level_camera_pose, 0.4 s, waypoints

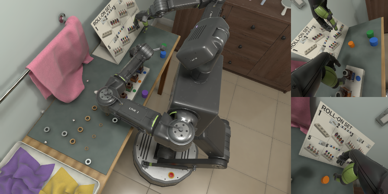R 26 853 941, 0 100 -1, -77 1 64, 33, tips 15 23 124, 23 71 125, 6 71 125, -10 41 66, -21 39 60. L 23 925 758, 0 100 0, 35 0 -94, 23, tips 15 -20 125, 15 -73 125, 7 -43 74, -10 -40 66, -21 -39 60. Base. Camera 1836, 5 87 49, 100 -6 0
R507713485500600499423501564033t500500500i500500500m500500500r500500500l500500500 L506731439500600500535500406023t500500500i500500500m500500500r500500500l500500500 B500500500

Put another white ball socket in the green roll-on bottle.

R506713485500600499423501564033m500500501l500499500 L484728427473596507504508400023l501499499
